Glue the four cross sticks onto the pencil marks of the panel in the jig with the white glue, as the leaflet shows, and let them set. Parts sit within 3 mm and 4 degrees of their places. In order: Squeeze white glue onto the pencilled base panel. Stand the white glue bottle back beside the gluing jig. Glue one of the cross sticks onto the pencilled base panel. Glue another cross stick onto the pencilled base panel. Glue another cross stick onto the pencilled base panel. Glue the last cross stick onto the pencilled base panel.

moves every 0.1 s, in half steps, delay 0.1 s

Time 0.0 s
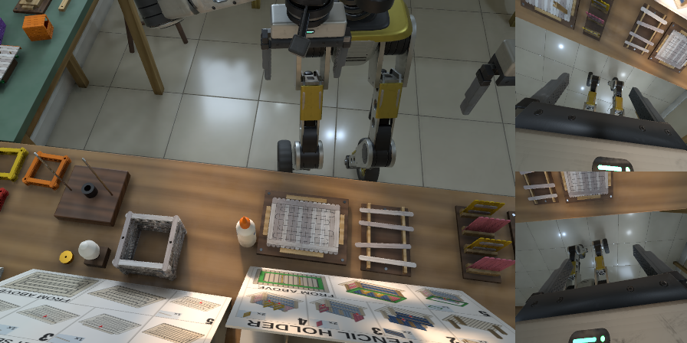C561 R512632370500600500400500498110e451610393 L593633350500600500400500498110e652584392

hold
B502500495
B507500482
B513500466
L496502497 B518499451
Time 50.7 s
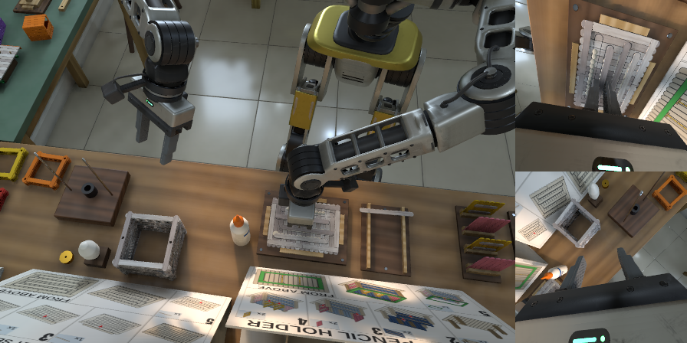C561 R443653343469590471426496568057e431601425 L513697328500600499487499401010e578615341

hold
L500504500
L500510500
hold
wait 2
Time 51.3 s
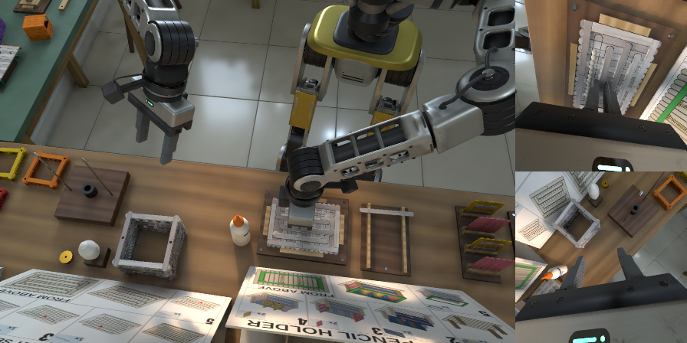C561 R443653343469590471426496568057e431601425 L513698328500600500487500401010e578615341

L500502500500500500515
L500502500500500500503
L510496497
L523486501500500500506
L544476505500498500500
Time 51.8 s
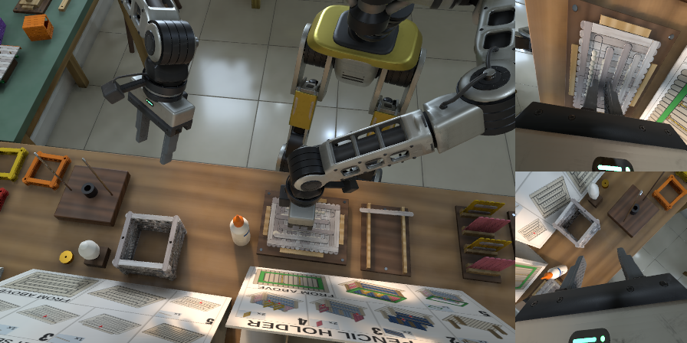C561 R443653343469590471426496568057e431601425 L515698328500600500487500401014e581614340

L566472507
L582474507
L587476509502498499500
L590480509
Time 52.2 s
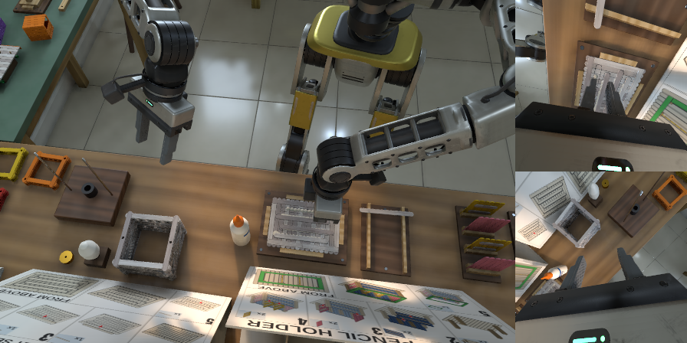C561 R443653343469590471426496568057e431601425 L530692329500600499488499401019e597606337

L590484509500498500500
L585490508e577476507
L573498507502498499500
L556504506
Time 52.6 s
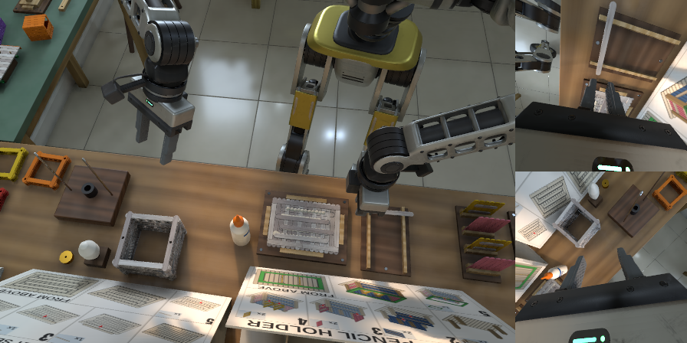C561 R444653343469590471426496568057e431601425 L548689331499600499490499401019e614602338

L539510504
L520510503
L507506501
hold
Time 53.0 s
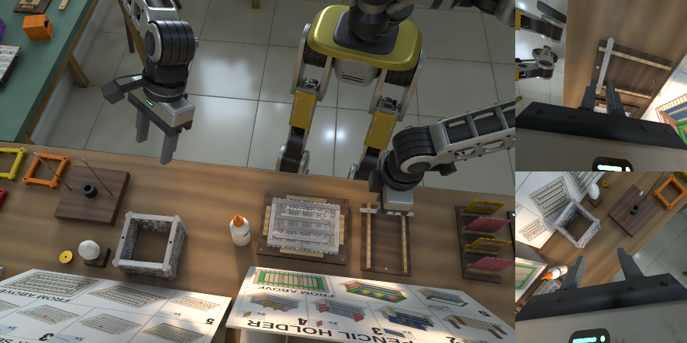C561 R444653343469590471426496568057e431601425 L555691332500600500490500401019e619602339

hold
hold
hold
L506512499
L514524497
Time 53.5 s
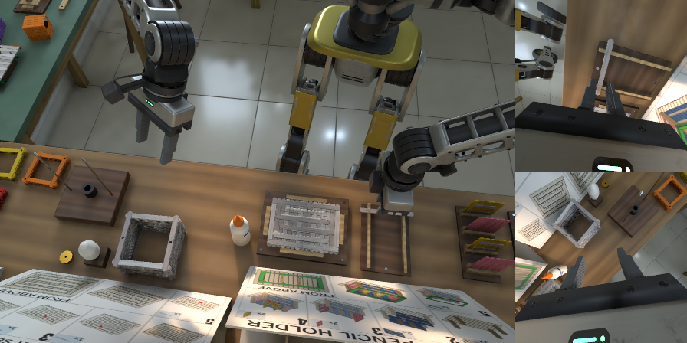C561 R443653343469590471426496568057e431601425 L556692331500600500490500401019e619603339

L512526498
L506520499
L502514499
L500508500
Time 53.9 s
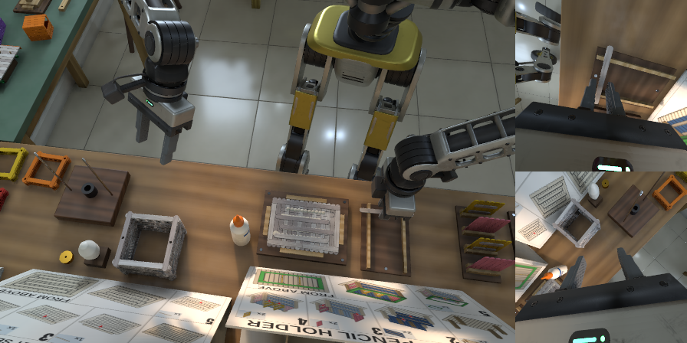C561 R443653343469590471426496568057e431601425 L558696331500600500490500401019e620605338

L500504500
hold
hold
L500500500500500500490
hold
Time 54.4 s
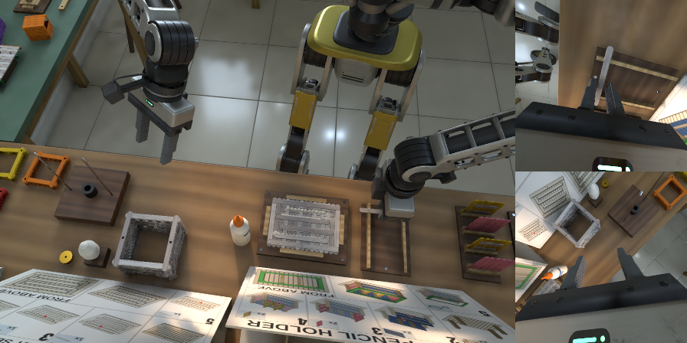C561 R443653343469590471426496568057e431601425 L558697331500600500490500401019e620606338

hold
hold
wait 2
L485484502
L464470502
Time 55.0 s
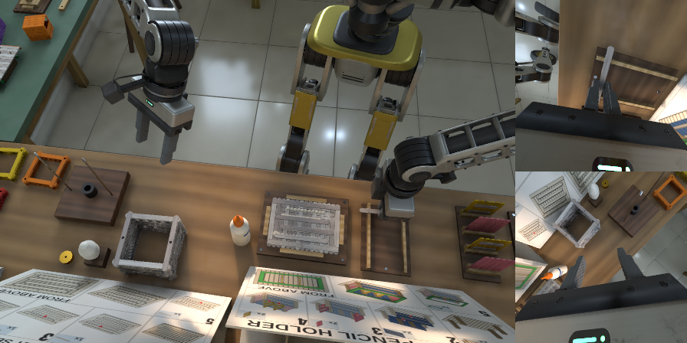C561 R444653343469590471426496568057e431601425 L558697331500600500490500400010e619605338

L436468501
L416476501500502500500
L402486502500504500500
L399496504e406508500
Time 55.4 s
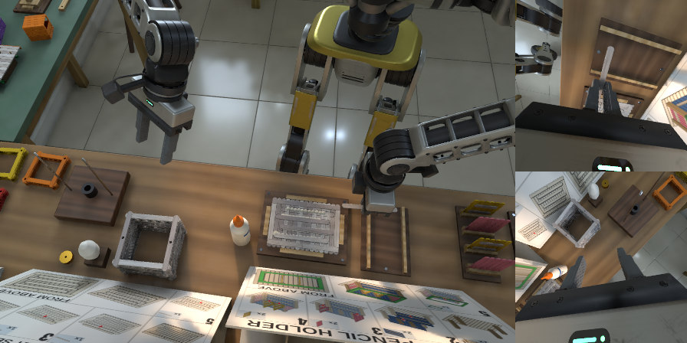C561 R443653343469590471426496568057e431601425 L542691331500600500489500401010e604605337

L401504503500502500500e404514505
L407512502e412522510
L426522503
L446526502499502503500
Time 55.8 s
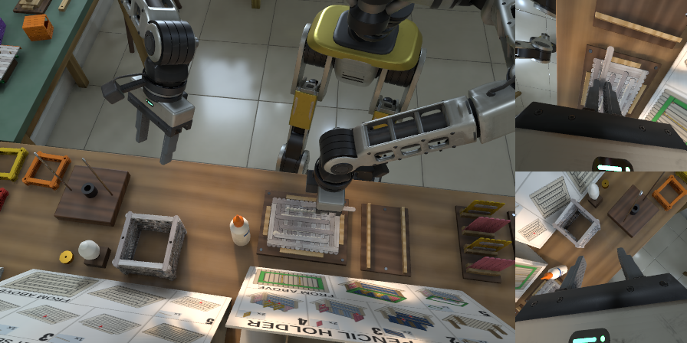C561 R443653343469590471426496568057e431601425 L521692332501600500488500401010e585609339

L472526499
L490522499
hold
hold
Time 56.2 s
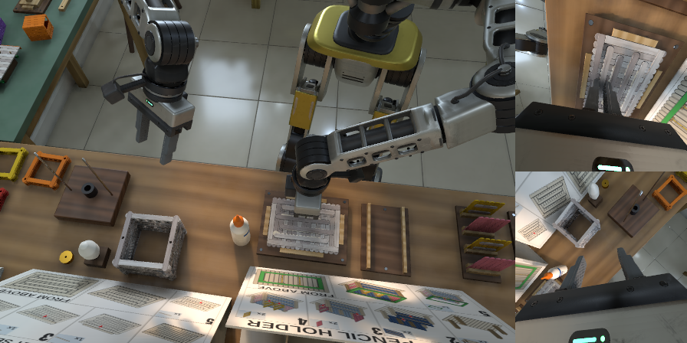C561 R444653343469590471426496568057e431601425 L516697332500600500487500401010e581613340

hold
hold
hold
L501504502
L501508502
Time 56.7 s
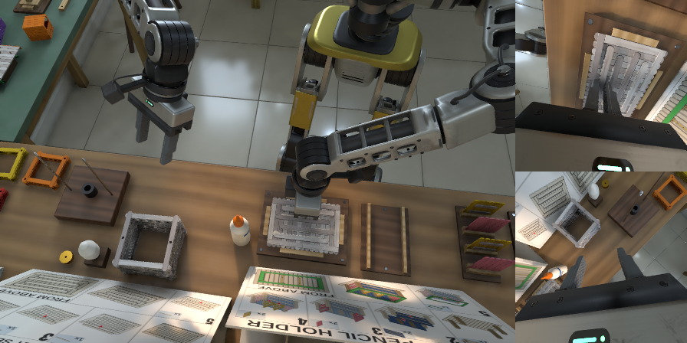C561 R443653343469590471426496568057e431601425 L516697332500600500487500401010e582613340

hold
L500502500
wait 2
L500502500500500500503
hold
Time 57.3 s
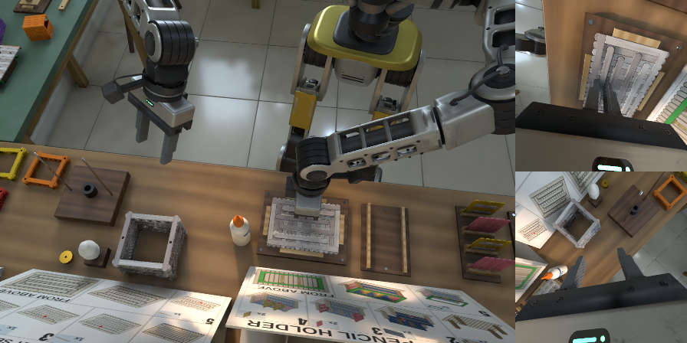C561 R443653343469590471426496568057e431601425 L516698332500600500487500401010e582613340

L500492500
L500472500
L496446500500500500540
L491426500500500500540
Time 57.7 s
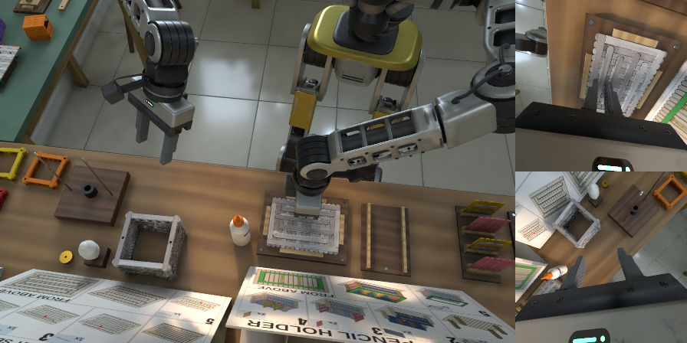C561 R443653343469590471426496568057e431601425 L516694332500600500487500401027e582610340

L481416499499500498540
L472414499499500498540
L466414501500500500540
L462416501500500500524
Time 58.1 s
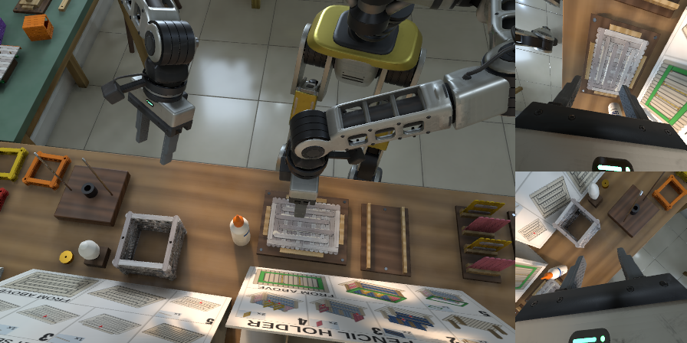C561 R443653343469590471426496568057e431601425 L511675332500600499487499401094e580601342

L463422500
L469432501
L477446499
L483462498
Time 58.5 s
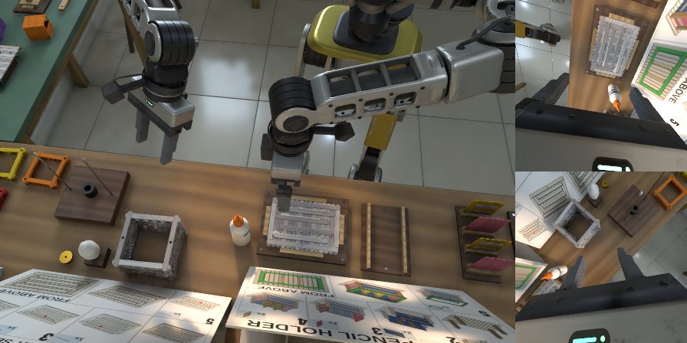C561 R443653343469590471426496568057e431601425 L504659333500600500487500401110e574596346

L491478500
L496492500
hold
hold
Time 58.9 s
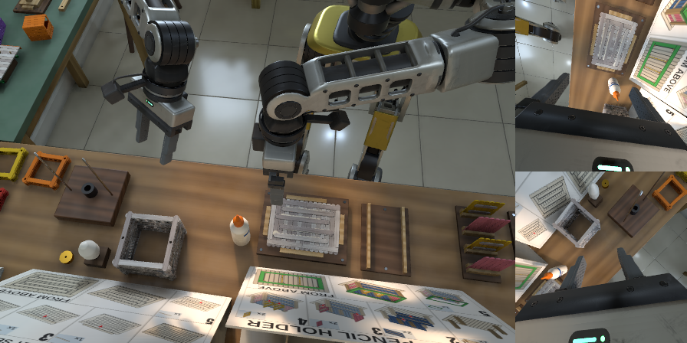C561 R444653343469590471426496568057e431601425 L502655333500600500487500401110e573595347

L500500500
hold
hold
hold
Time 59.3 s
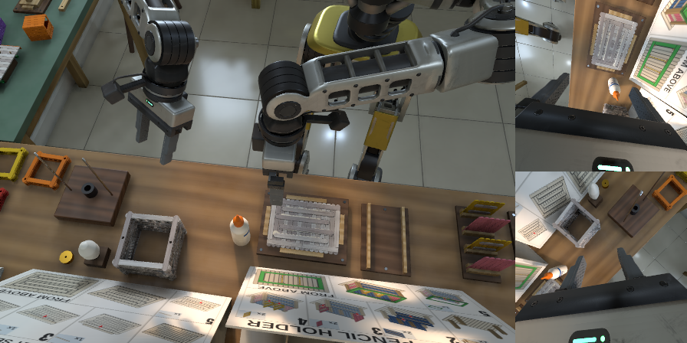C561 R443653343469590471426496568057e431601425 L502655333500600500487500401110e573595347

hold
hold
hold
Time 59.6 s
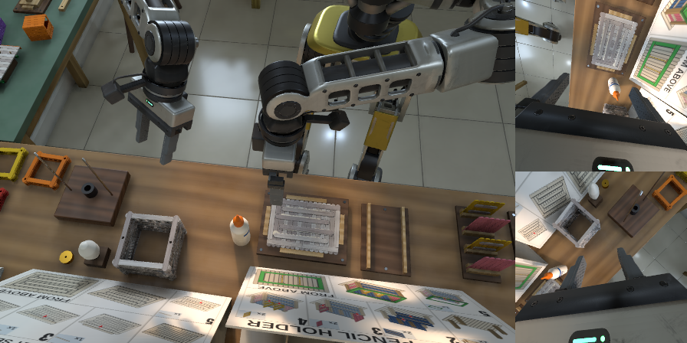C561 R443653343469590471426496568057e431601425 L502655333500600499487500401110e573595347

hold
hold
hold
hold
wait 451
done
